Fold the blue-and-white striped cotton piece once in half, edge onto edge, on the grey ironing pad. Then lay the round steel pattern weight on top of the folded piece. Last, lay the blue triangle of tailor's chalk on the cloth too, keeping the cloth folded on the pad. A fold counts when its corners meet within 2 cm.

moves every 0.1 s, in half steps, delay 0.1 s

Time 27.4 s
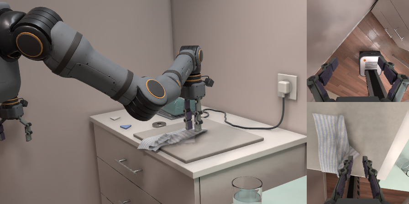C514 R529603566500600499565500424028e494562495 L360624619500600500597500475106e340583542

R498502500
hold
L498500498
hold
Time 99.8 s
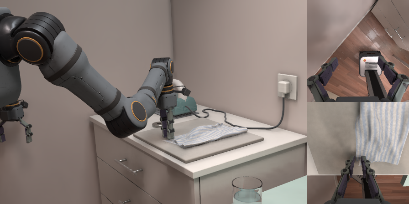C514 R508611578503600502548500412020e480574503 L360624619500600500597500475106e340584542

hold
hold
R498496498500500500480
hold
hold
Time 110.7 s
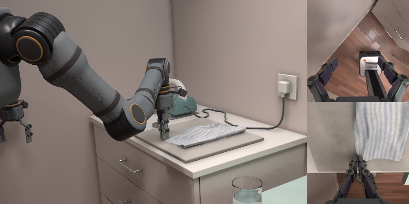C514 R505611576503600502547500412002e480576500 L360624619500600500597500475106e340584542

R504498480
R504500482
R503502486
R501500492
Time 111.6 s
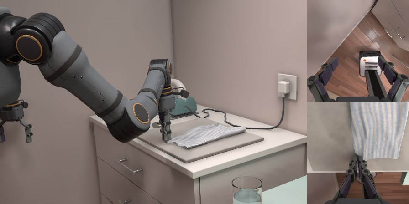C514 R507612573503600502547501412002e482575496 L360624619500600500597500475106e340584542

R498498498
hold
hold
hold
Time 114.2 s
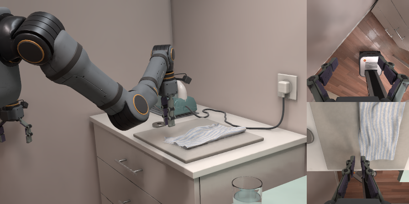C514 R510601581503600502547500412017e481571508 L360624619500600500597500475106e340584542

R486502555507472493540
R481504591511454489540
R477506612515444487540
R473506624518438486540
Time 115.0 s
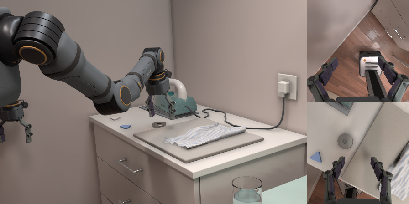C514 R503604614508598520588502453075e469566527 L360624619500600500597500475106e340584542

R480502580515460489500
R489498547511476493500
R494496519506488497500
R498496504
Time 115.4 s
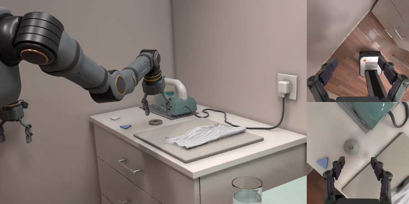C514 R500605628508595529597500475075e465559536 L360624619500600500597500475106e340584542

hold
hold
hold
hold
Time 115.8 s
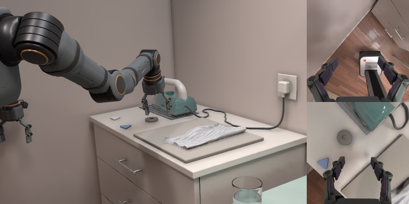C514 R500605628508595530597500475075e465559536 L360624619500600500597500475106e340584542

hold
hold
R488492521519500496500
R477488548535500491500
R463490573547500489500
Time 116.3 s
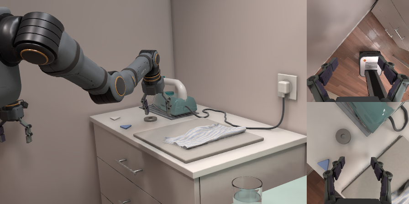C514 R499604632510592538597500475075e464562534 L360624619500600500597500475106e340584542

R458496580548502487500
R460506576539502490500
R465510565529500493500
R478508540517500496500
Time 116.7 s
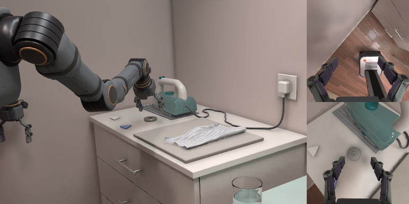C514 R492605646515579559597500474075e458565535 L360624619500600500597500475106e340584542

hold
hold
hold
hold
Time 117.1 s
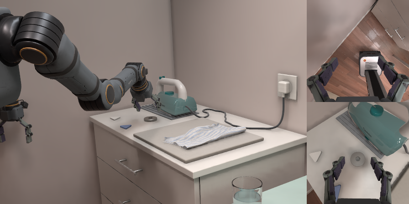C514 R491605648516577561597500474075e456565535 L360624619500600500597500475106e340584542

hold
R501512506
R505526515
R504538519
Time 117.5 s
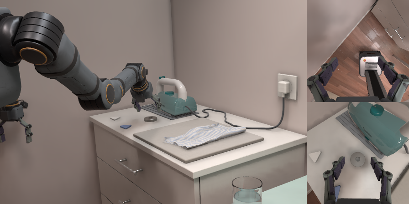C514 R491607649516577562597500474075e456564535 L360624619500600500597500475106e340584542

R505538515
R501534506
R500524500
R498514498
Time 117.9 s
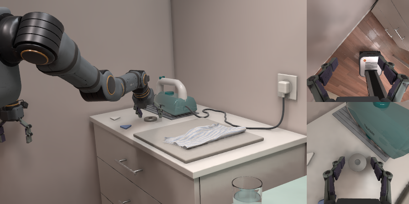C514 R492615652516577561597500474075e457558540 L360624619500600500597500475106e340584542

hold
R498498496
hold
hold
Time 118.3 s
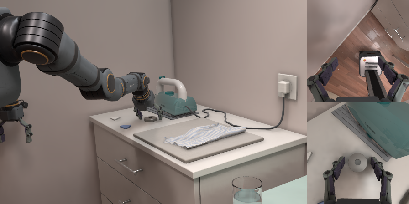C514 R492615652516577562597500474075e457558540 L360624619500600500597500475106e340584542

R498496496500500500469
hold
R498496496
hold
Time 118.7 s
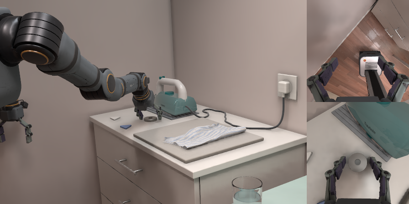C514 R492615652516577562597500474065e457557540 L360624619500600500597500475106e340584542

hold
hold
hold
hold
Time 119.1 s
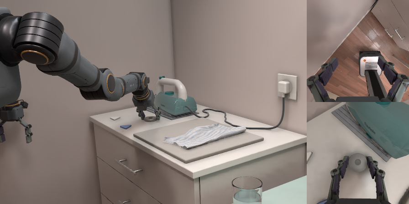C514 R492615652516577562597500474054e457558540 L360624619500600500597500475106e340584542

R503482490
R510462481
R530442465
R550434443
R572446421500508498500
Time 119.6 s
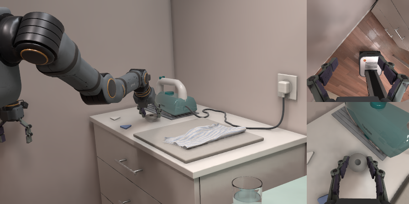C514 R495609648516577561597500474054e459564534 L360625620500600500597500475106e340584542

R590462405500518498500
R599478397500522500500
R603486396502522500500
R603488394500520500500
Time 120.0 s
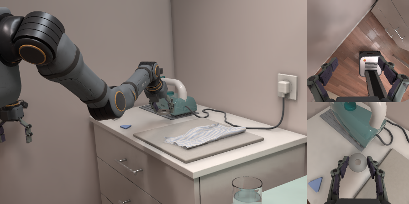C514 R511604632522577559594500465054e469571521 L360624619500600500597500475106e340584542

R603490392500520500500
R603490392500520500500
R601492394500520498500
R601496396500522498500
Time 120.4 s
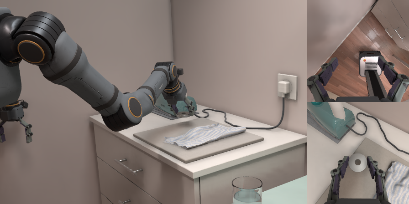C514 R529603613529577556589500454054e481572505 L360624619500600500597500475106e340584542

R597504397500522498500
R583520410500516500500
R566534428
R543540452
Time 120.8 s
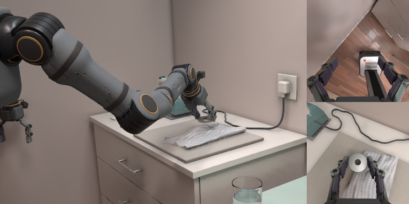C514 R545604598535577553583500445054e489569494 L360624619500600500597500475106e340584542

R523536472
R507522487
hold
hold
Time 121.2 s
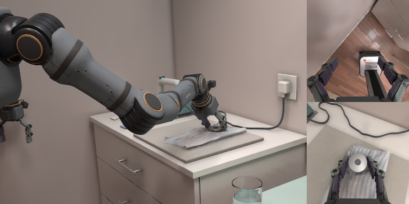C514 R551612591536577553583500444054e491568490 L360624619500600500597500475106e340584542

hold
R498498498
R498494498
R496480498
R492460501
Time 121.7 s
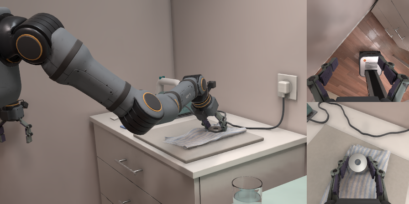C514 R551611591536577553583500444054e491568490 L360624619500600500597500475106e340584542

R471444513500496500500
R445442527500492500500
R419458542500488500500
R402478552500486500500
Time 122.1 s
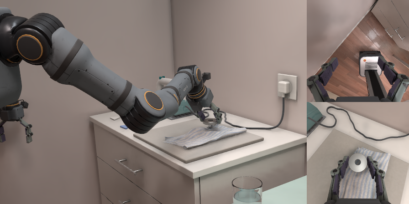C514 R543602595534577554585500447054e490568491 L360624619500600500597500475106e340584542

R394500556500484500500
R396512554500484500500
R407526547502486500500
R424536539502488500500
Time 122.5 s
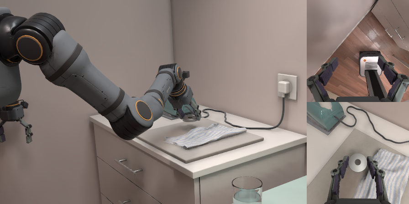C514 R525605605529578556589500455054e481575497 L360624619500600500597500475106e340584542

R449542523
R475538510500496500500
R490522501
R496508498
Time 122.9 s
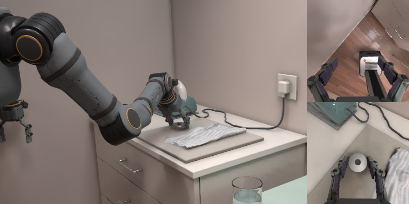C514 R519612608527577557591500458054e476578500 L360624619500600500597500475106e340584542

hold
hold
R498498498500500500510
hold
hold
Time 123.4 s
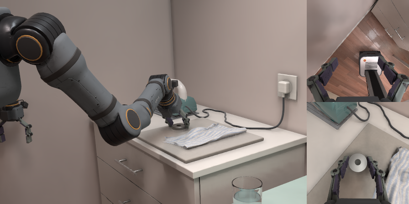C514 R519612608527577558591500458055e476578499 L360624619500600500597500475106e340584542

hold
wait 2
R498494498
R498478496
R503458492
